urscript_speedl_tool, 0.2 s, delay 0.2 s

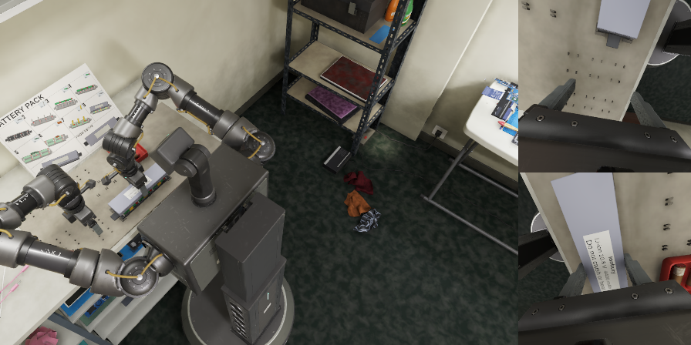R -460 1257 749, 0 100 0, -78 0 63, 65. L -593 1217 587, 0 100 0, 77 0 -63, 100. Base. Camera 2172, 0 84 54, 100 0 0

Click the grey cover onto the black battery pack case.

speedl(in_tool([0.000, 0.000, 0.051, 0.00, 0.00, 0.00]), a=5) # right
rq_move(126) # right
speedl(in_tool([0.000, 0.000, 0.000, 0.00, 0.00, 0.00]), a=5) # left
rq_move(23) # left
set_base([0.000, 0.000, 0.00])
